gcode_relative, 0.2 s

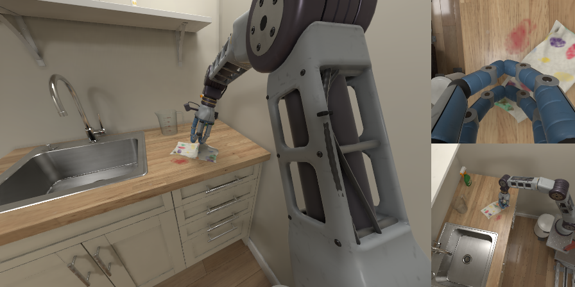R 884 107 1022, -6 34 -94, 99 17 0, 0, tips 18 -3 147, 18 6 148, -18 8 148, -18 -3 148. Base. Head -14 28. Camera 332 168 1294, 86 -22 -47, -25 -97 0

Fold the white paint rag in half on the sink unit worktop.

G91 G1 X-8.6 Y-9.8 Z-21.2 A0.1 B0.0 C-0.4 S0.0
